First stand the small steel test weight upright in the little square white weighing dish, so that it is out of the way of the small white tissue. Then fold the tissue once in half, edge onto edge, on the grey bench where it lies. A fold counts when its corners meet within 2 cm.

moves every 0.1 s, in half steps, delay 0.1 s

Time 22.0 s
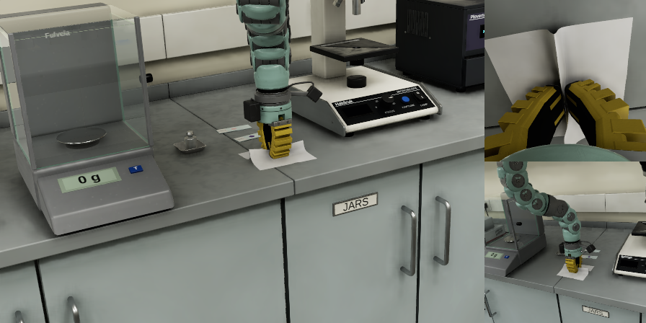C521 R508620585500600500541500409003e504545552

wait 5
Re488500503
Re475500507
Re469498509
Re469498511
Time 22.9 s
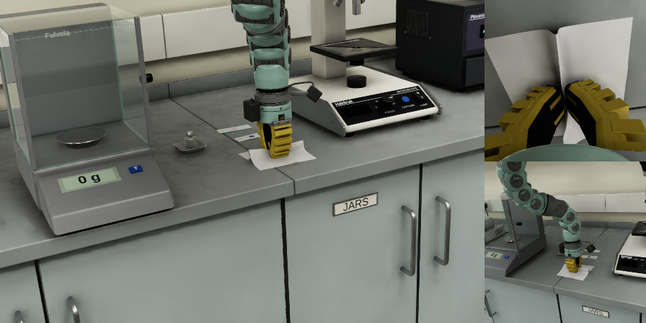C521 R508620585500600500541500409003e500544553

Re469496513
Re469496515
Re472496517
Re474496519
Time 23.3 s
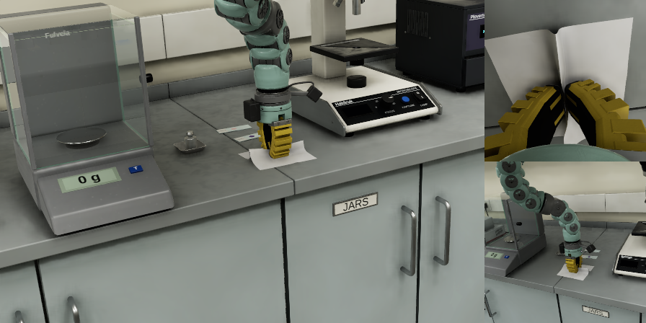C521 R508620585500600500541500409003e493543556

R500500500e474494521
R498500500500500502500e476494523
R500494498e480492516
R503480492e482486502
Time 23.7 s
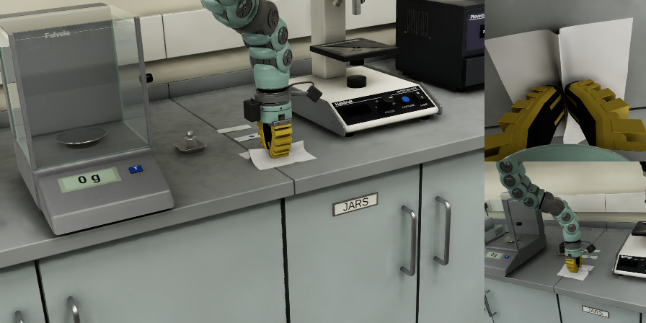C521 R508620585500600500541500409003e488542560

R506462483498500498500
R509444473
R514434462498500498500
R519436452494500499500e490468465
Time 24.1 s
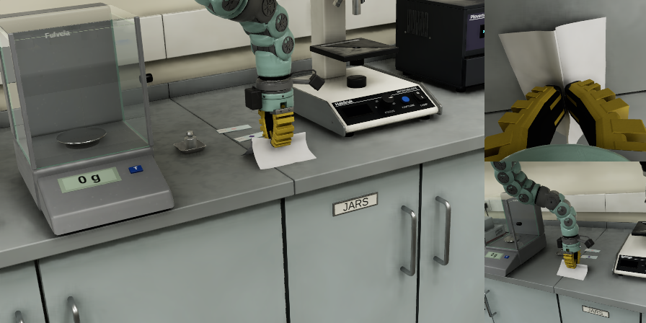C521 R510610580501600499541499409003e485536554

R516452464490500497500e484470498
R500482502483500494495e482482540
R482506538479498490500e490498559
R473520563479498490500
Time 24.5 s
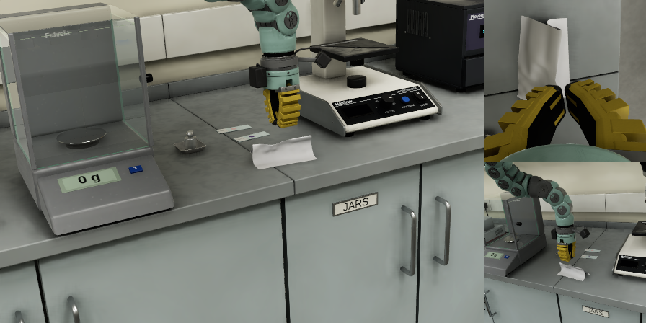C521 R512602575503600492540491409003e482532556

R469528570479500490500
R475528565481500490500e519528568
R478528555481500490500e531530561
R486520534487500493500e523520546
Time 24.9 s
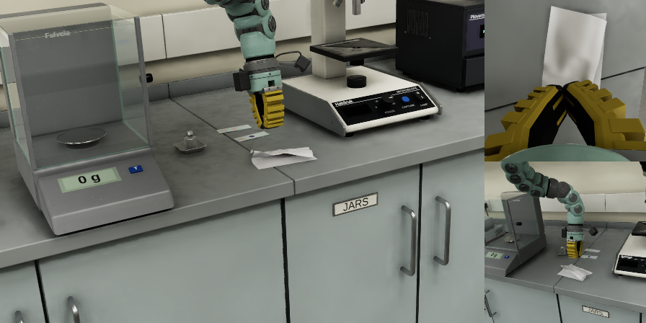C521 R505609591512596474539472413000e485537575

R495506513e510508519
R498502498498502502500
hold
hold
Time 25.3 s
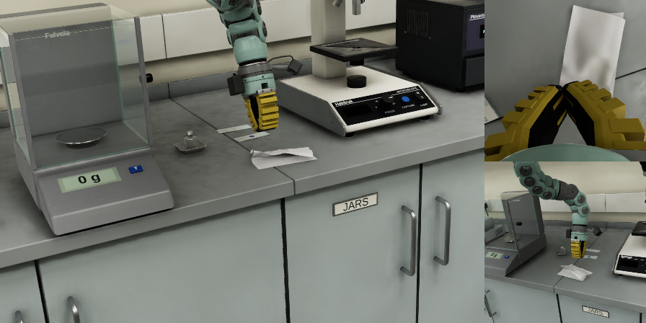C521 R503611594513594470538467414000e487538578

hold
R507496489500500500540
R516492476500500500540
R522494465502502502540
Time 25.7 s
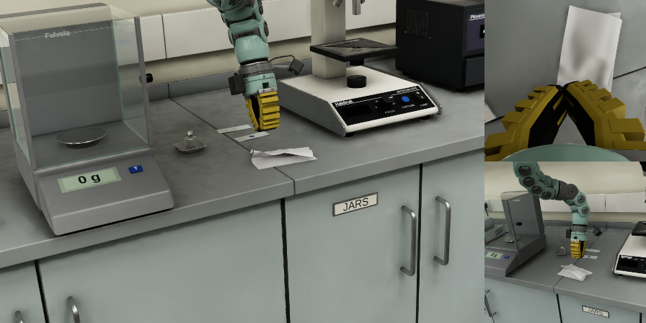C521 R505610591513594470538467414000e487538575

R526496463508508503540
R523498467515514504534
R516502476521518506500
R512504483525520505500
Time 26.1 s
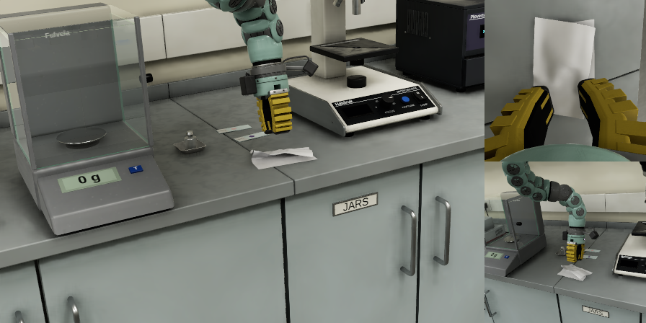C521 R510609585507598479531478407036e487538566

R512504483525520505500
R512504485523520506500
R510504485519518506500
R507504489515512504500
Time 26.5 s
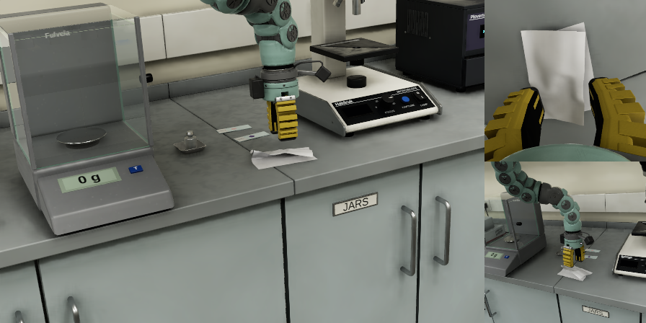C521 R512610581501600495517495402044e488538558

R505502491510508501500
R504500498
hold
hold
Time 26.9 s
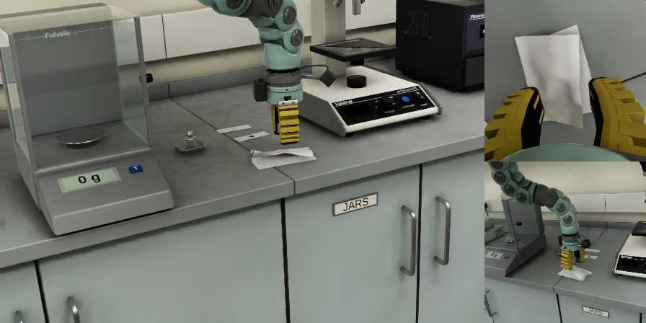C521 R513610580500600500514500401044e488538555

hold
R498512496500504500485e496504504
R495524492500508500500e497508506
R495530492500508500500e500510504
R495530494
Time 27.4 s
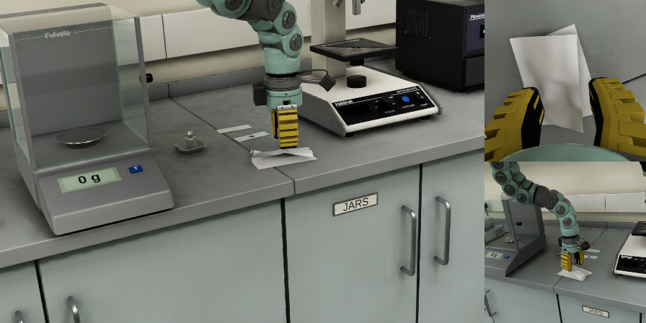C521 R512613579500600500510500401043e487539556

R498526496500502500500
R500522500500502500467
R498512502
R499502506
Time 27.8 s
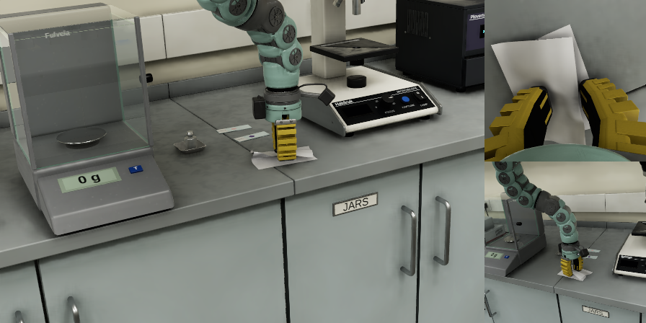C521 R512619579500600500508500400023e489542557

R499498508
R499496510
R499496508
R499496506
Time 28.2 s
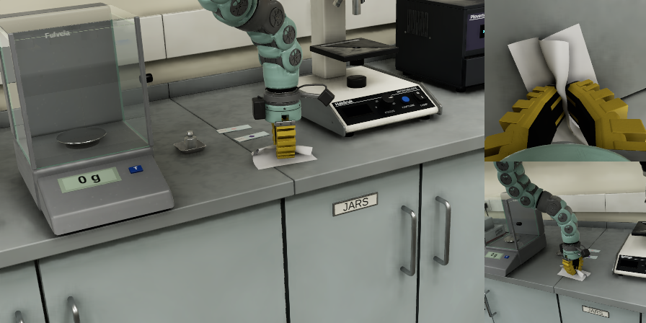C521 R512619581500600500508500400001e489541558

R500496504
hold
hold
hold
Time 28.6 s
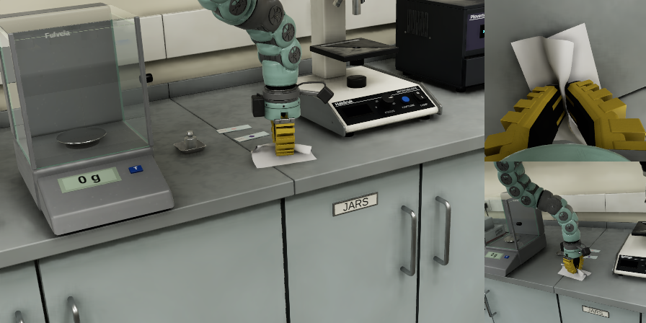C521 R512618581500600500508500400000e489541559

hold
hold
hold
hold
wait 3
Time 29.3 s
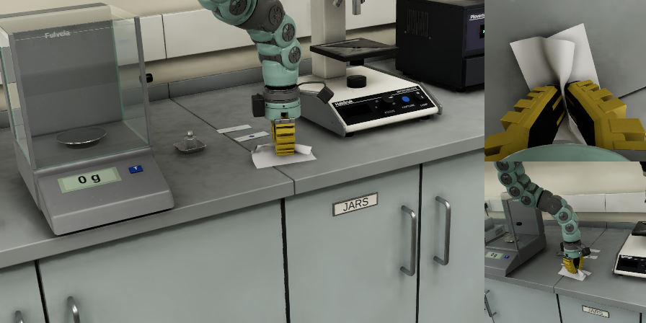C521 R512618581500600500508500400000e489541559

hold
hold
hold
hold
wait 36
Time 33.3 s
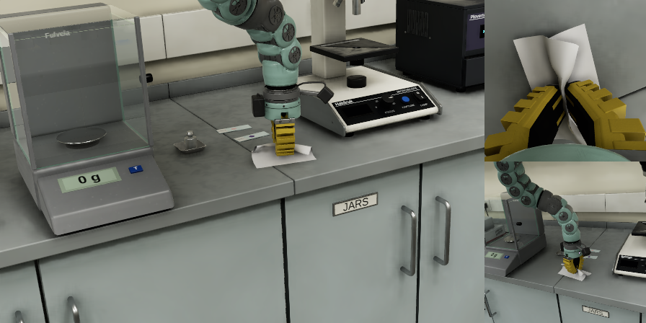C521 R512618581500600500508500400000e489541559

hold
hold
hold
hold
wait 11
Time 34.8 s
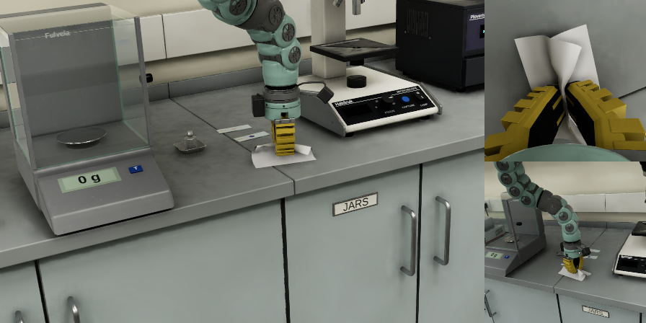C521 R512618581500600500508500400000e489541559

hold
hold
hold
hold
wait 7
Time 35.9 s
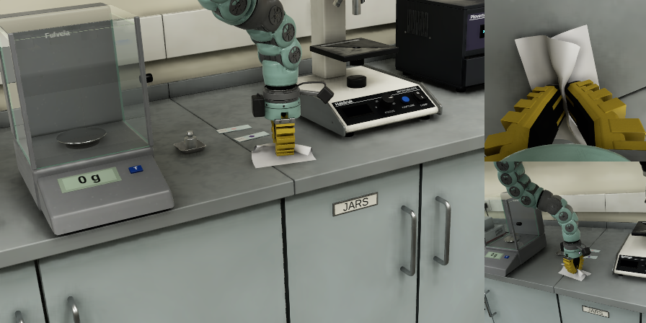C521 R512618581500600500508500400000e489541559

hold
hold
hold
hold
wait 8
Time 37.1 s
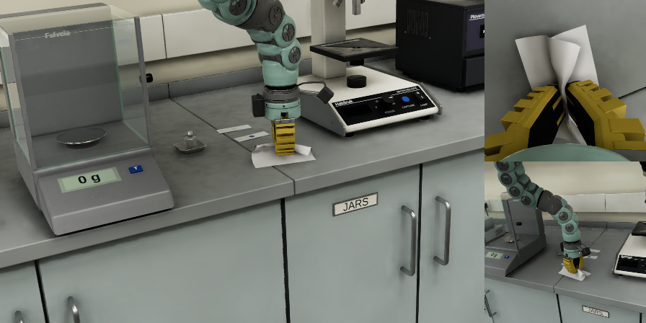C521 R512618581500600500508500400000e489541559

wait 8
R501488492
R502472482
R501456468e479476474
R501444458496498500500
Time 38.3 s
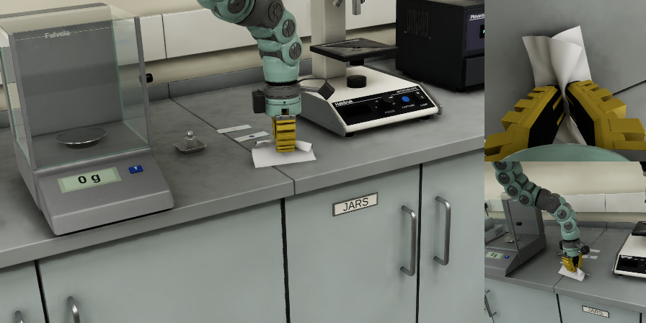C521 R512613579500600500508500400000e486538555

R502442447492500501500
R503450451488500499500
R499480494482500498500
R495512545478500498500
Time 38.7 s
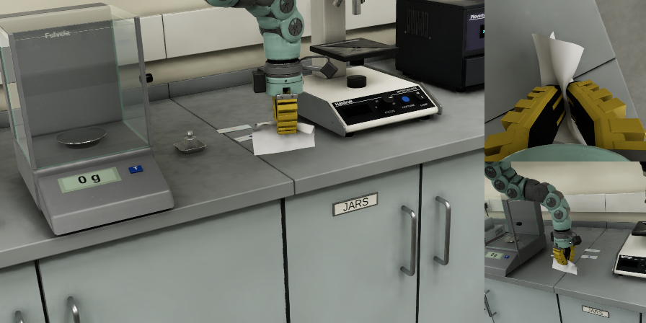C521 R513602569501600493508493401000e484533551

R494526575478498498500e515522597
R494528579478498498500
R496526573475500497500
R497528563475500497500e541522582
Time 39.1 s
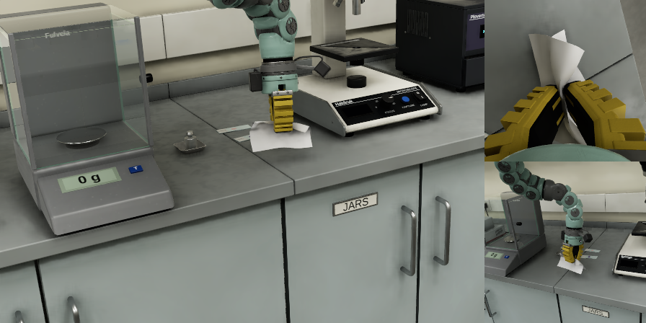C521 R511608584502597476509476403000e489538572

R497526549480500498500e546520567
R500522534482500498500e544514558
R497520528482500500500e542510558
R499518524484500500500e541504560
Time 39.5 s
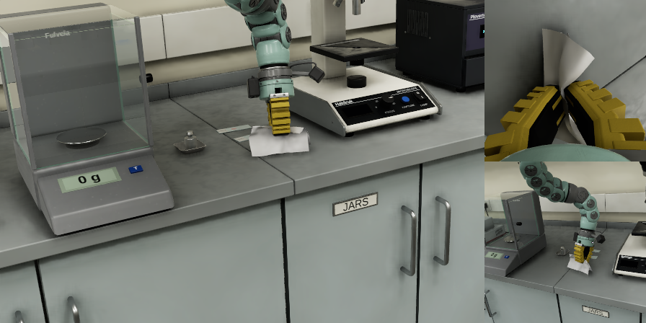C521 R510614594504592460508460409000e499542587

R500514520488500499516
R499506512494502499500
R500500504498502500500
hold
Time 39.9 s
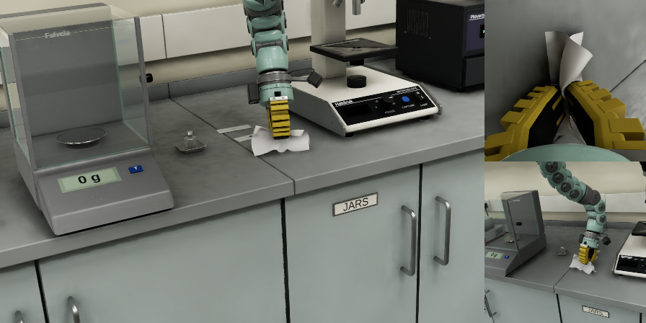C521 R510617598505588453507453412000e504541595

hold
hold
hold
hold
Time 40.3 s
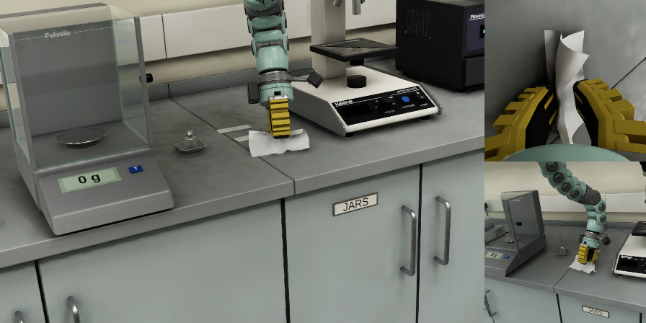C521 R510617598504588453507453412018e504541595

hold
hold
hold
R499496512
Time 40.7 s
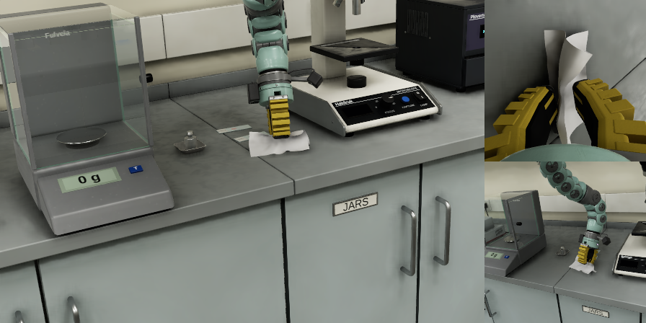C521 R510617598504588453507453412018e504541595

R499490524
R497480532506500499500
R495476529510500501500
R494472521514500502500
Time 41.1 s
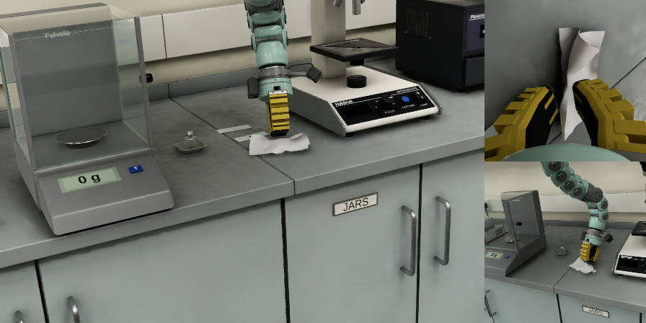C521 R510614603504590456507456411018e502539596

R498466518520498502500e460488466
R495464509520498502500e456484465
R499462510522500502500
R501466512520500502500
